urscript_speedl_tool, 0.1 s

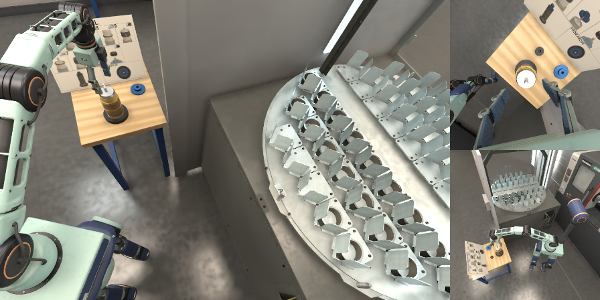R -390 793 699, -1 100 0, 11 0 99, 87. Base. Camera 1032, 12 88 47, 99 -14 0

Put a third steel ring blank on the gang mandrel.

speedl(in_tool([-0.107, -0.111, -0.178, 0.03, 0.06, -0.40]), a=5)
rq_move(94)
set_base([0.000, 0.000, 0.00])
